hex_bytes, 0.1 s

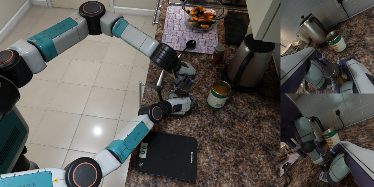R 179 777 622, 20 42 88, 98 0 -22, 40, tips 16 18 122, 21 73 123, 4 73 123, -12 74 120, -28 75 108. L 177 732 622, 0 100 0, -89 0 -46, 37, tips 14 -20 122, 21 -73 123, 4 -70 123, -12 -67 120, -28 -69 108. Camera 824, 0 78 62, 100 0 0

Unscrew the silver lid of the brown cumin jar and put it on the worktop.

800800800800800800BAB8008008008008008008008008008008008008008008007F78077FE8018015A7C4A800800800800800800800800800800800800800800800
